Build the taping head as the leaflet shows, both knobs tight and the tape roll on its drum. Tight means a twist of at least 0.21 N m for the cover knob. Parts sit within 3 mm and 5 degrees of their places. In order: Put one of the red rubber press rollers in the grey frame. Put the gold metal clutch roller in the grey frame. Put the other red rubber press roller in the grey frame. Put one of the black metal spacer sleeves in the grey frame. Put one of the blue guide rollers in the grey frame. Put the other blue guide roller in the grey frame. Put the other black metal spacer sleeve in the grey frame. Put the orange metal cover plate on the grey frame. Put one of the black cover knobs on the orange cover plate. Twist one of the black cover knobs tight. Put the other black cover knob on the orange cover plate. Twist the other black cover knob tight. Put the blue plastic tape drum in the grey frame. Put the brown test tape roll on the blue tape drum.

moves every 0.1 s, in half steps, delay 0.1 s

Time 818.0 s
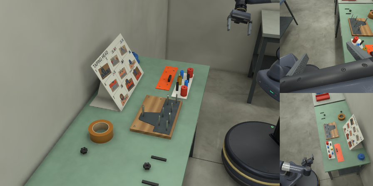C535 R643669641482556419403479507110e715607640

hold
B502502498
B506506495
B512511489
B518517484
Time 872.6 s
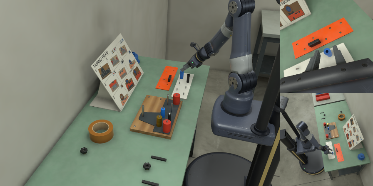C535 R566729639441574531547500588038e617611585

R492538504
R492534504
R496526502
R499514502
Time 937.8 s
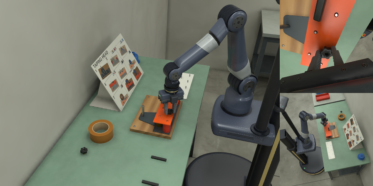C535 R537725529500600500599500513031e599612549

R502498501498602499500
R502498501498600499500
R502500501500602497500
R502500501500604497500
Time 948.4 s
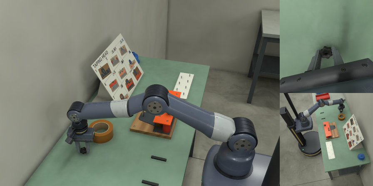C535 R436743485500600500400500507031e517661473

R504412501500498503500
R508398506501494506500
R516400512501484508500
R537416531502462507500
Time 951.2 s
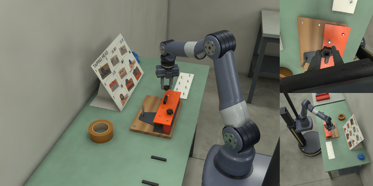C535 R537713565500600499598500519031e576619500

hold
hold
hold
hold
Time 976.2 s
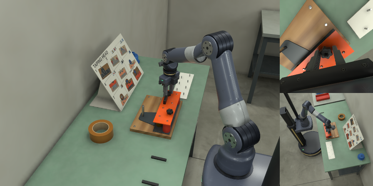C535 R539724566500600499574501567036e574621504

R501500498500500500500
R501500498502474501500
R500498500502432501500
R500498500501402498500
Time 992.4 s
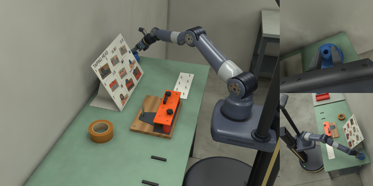C535 R487722698432567529539500592028e576660615

R538406486500496500500
R569438479500494500500
R590470468500492500500
R594490453500490500500
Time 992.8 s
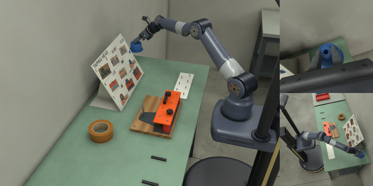C535 R498706695431567527537500593028e586644610

R586496437500488500500
R563498417500484500500
R541500400500480500500
R519500389500478500500
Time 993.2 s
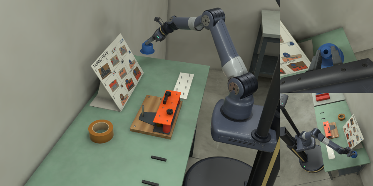C535 R514705679428566520527500596028e596629600

R505500388500478500500
R495500385498478499500
R489500386498480499500
R485500388500480500500
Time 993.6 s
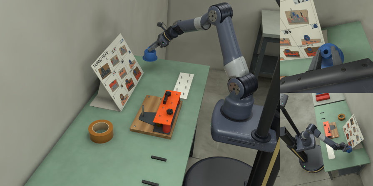C535 R515705655426567509512500599028e598621589

R486498386500478500500
R488498387500478500500
R488498390500480500500
R488500387500480500500
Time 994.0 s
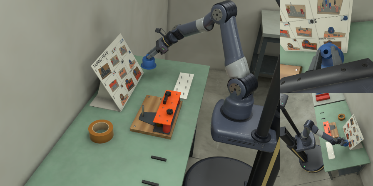C535 R512705631425567497496500600028e599616579

R488498390500480500500
R488498390500480500500
R489498389498480499500
R489500389498480499500
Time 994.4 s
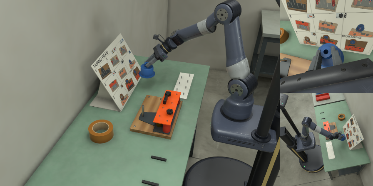C535 R509705607427567487482499598028e601613570

R489498389499478502500
R488498390499480502500
R490498392500480500500
R491498393500480500500
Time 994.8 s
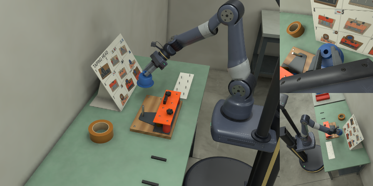C535 R506706582430567476467500594028e602611562

R492498401499482502500
R494498425499486502500
R495498454500490500500
R499498479
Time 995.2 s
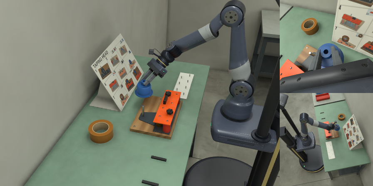C535 R504705563433567468456499590028e602610558

R500498493
hold
hold
hold
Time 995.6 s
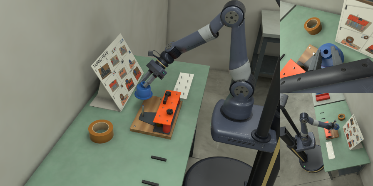C535 R504705561434567467455499589028e602610558

hold
R500498503
hold
R500500503
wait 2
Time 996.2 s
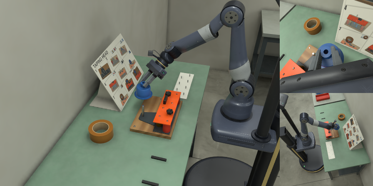C535 R504706562434567467455499589028e602610558

hold
R503498487
R502498471
R500500454
R500500444
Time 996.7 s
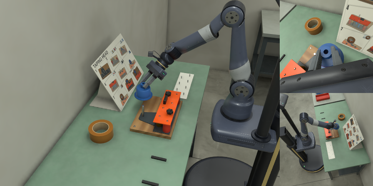C535 R503706556433567467455499589028e602610556

R501500440
R501500446
R500502454
R500506464
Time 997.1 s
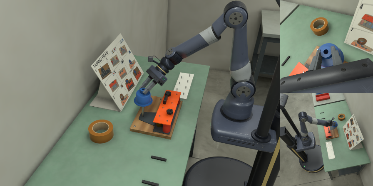C535 R503706545433567467455499589028e603610552

R502512481
R504516495
R502520501
R500524503
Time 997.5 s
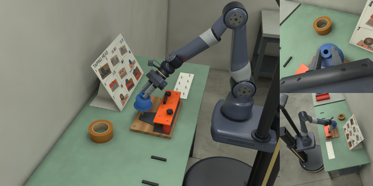C535 R503709542433567467455499589028e601610552

R502538501498500499500
R502552501
R502558501
R502556501
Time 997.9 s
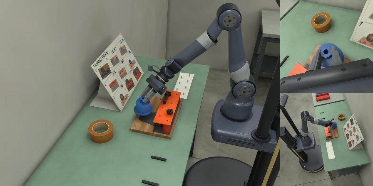C535 R503719542434567466455500589028e592613553

R503538500
R503524500
R503510500
hold
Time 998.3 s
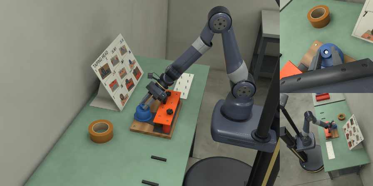C535 R503726542433566466455500589028e587616554

hold
R502498501500500500500
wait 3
R500500500500500500510
R500500500500500500509
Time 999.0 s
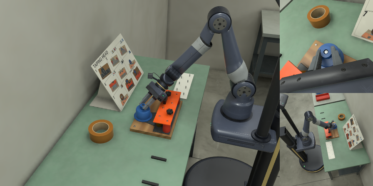C535 R503726542433566466455500589032e587616554

hold
hold
R502496501
R504484501
R504468501
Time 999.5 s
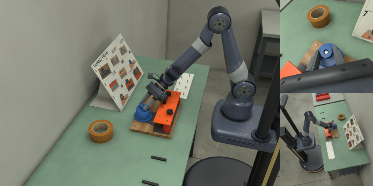C535 R503726542433567466455500589037e588615554

R488456486500498500500
R464450468501496498504
R442466448501494498500
R426484436500492500500
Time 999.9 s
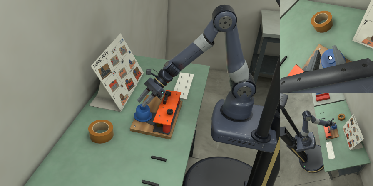C535 R498716537434567465453500588041e590614551

R418498430500492500500
R417498427500492500500
R419504428500492500500
R421512429500492500500
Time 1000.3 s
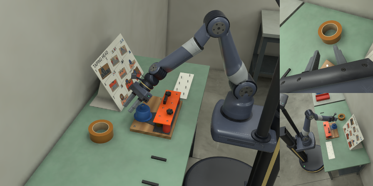C535 R480716522437568462448500585041e578621546

R424526435500492500500
R432536441500492500500
R450536454498494499500
R467530470
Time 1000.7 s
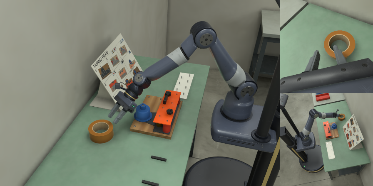C535 R464723508440569459443500582041e564631540

R486516489
R497504498
hold
hold
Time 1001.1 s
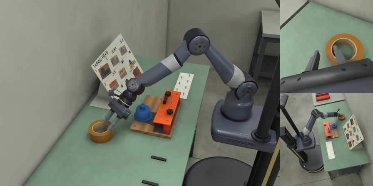C535 R461726505441569458443500582041e562634539

hold
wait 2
R503496502
hold
hold
